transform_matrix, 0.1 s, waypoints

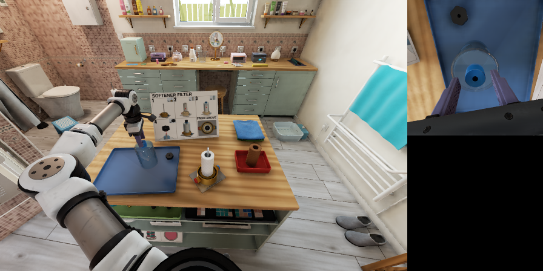R 825 237 171, -1 0 -100, -100 -8 1, 51. Base. Head -6 40. Camera 255 -9 659, 76 -8 -64, -10 -100 0
matrix: 0.083 -0.997 -0.006 0.825 -0.997 -0.083 -0.002 0.237 0.002 0.006 -1.000 0.171; gripper: 0.051
base: 0.000 0.000 0.000
head: -0.100 0.698

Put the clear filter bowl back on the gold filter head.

matrix: 0.080 -0.997 0.001 0.825 -0.997 -0.080 -0.002 0.236 0.002 -0.001 -1.000 0.159
head: -0.102 0.699
